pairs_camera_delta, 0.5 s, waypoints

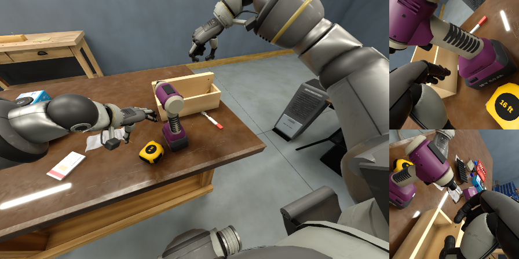R 24 -232 440, -8 48 87, -95 21 -21, 11, tips 14 22 90, 15 57 91, 5 36 62, -9 34 55, -18 33 49. L -179 2 445, -10 50 86, -64 63 -44, 81, tips 13 21 97, 18 -99 99, 4 -100 99, -11 -101 96, -24 -98 78. Camera 1328, 0 -67 -74

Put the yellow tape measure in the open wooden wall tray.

R: position x=-5 y=+5 z=-52 rotation rx=-13.2 ry=-3.7 rz=-13.0 thumb thumb_x=+0 thumb_y=+0 thumb_z=-1 index index_x=+0 index_y=+0 index_z=+0 middle middle_x=+0 middle_y=+0 middle_z=-1 ring ring_x=+0 ring_y=+0 ring_z=-1 little little_x=+0 little_y=+0 little_z=+0 | L: position x=+30 y=+40 z=-23 rotation rx=-0.2 ry=-8.5 rz=-7.1 thumb thumb_x=-1 thumb_y=+0 thumb_z=+0 index index_x=+0 index_y=-3 index_z=-3 middle middle_x=+0 middle_y=+0 middle_z=+0 ring ring_x=+0 ring_y=+0 ring_z=+0 little little_x=+0 little_y=+0 little_z=+0
